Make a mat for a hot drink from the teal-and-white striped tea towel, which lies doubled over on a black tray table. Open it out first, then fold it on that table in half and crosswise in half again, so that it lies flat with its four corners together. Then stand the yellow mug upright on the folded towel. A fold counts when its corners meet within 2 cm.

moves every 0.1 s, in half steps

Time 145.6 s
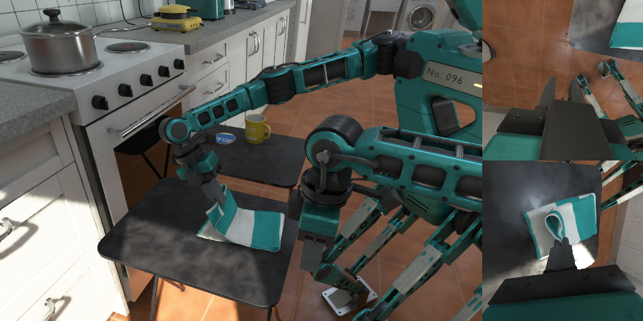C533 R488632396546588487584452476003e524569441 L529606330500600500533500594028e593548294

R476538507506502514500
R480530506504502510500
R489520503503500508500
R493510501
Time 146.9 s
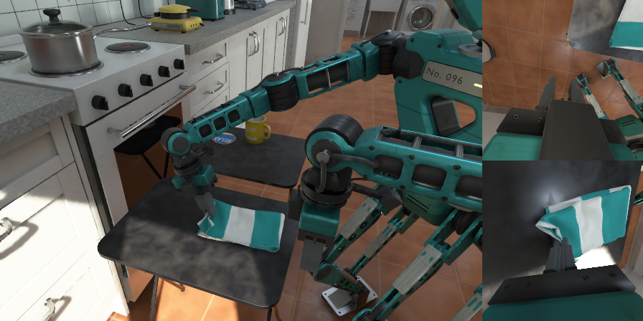C533 R482643398534594491589465473003e526572436 L529606330500600500533501594028e593548294

R494520500503502508500
R496514501
R497506500500500503500
hold
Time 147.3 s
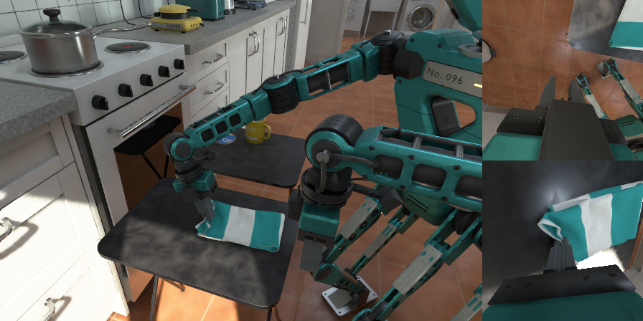C533 R481646398530595492591469472003e526573437 L529606330500600500533500594028e593548294

hold
hold
R500500500500500500512
R499500501501500501500
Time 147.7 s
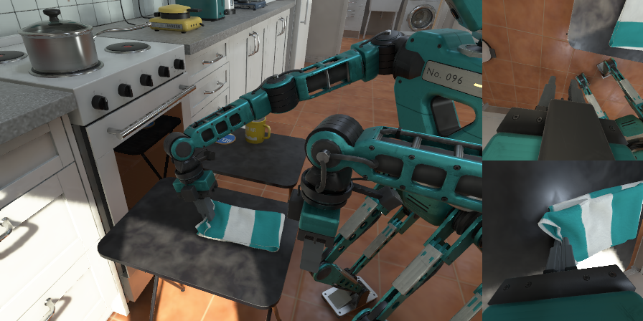C533 R481646398530595492591469472008e526573437 L529606330500600500533500594028e593548294

R497500500501500504500e494492511
R494500500501500507500
R489498503503500511500
R484494504506500517500
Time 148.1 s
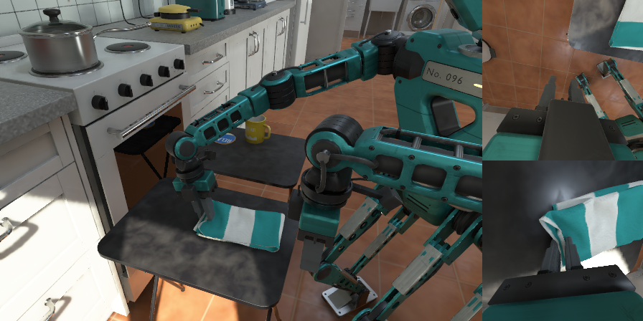C533 R479646399523597494593476471015e525572441 L529606330500600500533500594028e593548294

R483488503507500521500
R484480501506500523500
R487472496504500521500
R492466491504500518500
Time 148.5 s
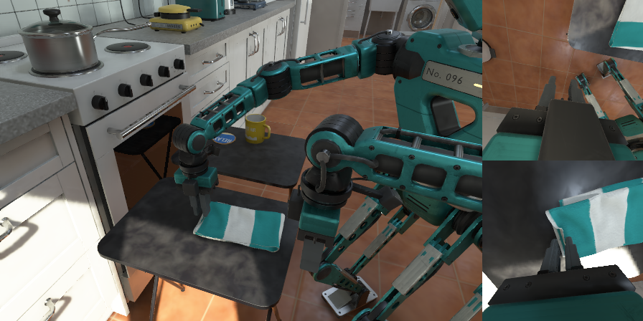C533 R476641398506600498595493470015e523568449 L529606330500600500533500594028e593548294

R494468491504500513500
R496478496503500508500
R499490499
R501498499500500503500
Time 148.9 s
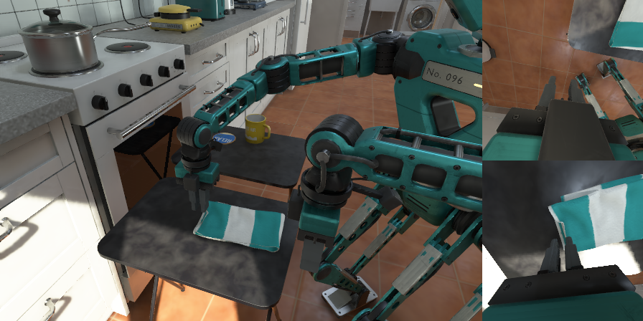C533 R475636397500600500595500470015e522565451 L529606330500600500533500594028e593548294

R500500500
hold
R501502501501500499485
R511510500
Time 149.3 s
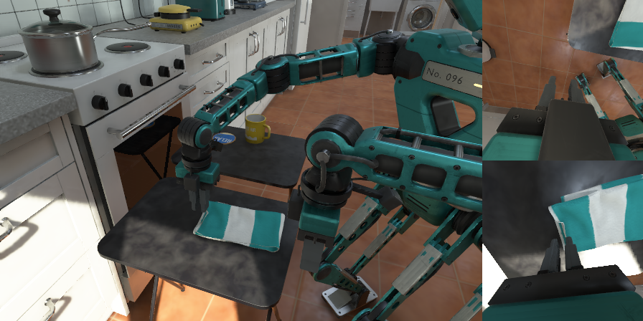C533 R475637397500600500595500470011e522565451 L529606330500600500533500594028e593548294

R524520501500498500500
R530526504500496500500
R528528506500494500500
R513526504
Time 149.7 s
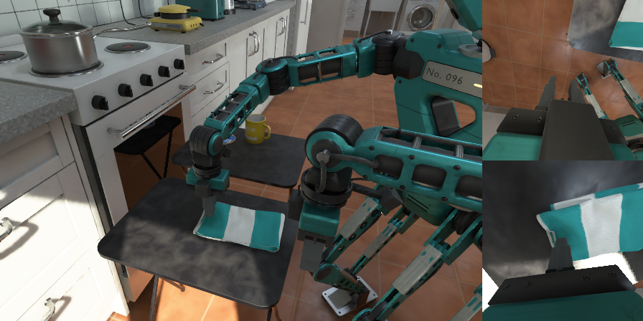C533 R481642398500600500596500473000e523567455 L529606330500600500533500594028e593548294

R497524506
R490520501
R489516503
R492514503
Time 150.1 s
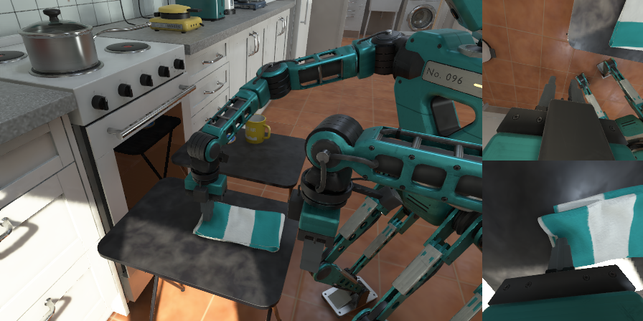C533 R479647399500600500596500473000e523570454 L529606330500600500533500594028e593548294

R494512500
R496506499
R497500500
R501488499e496488501
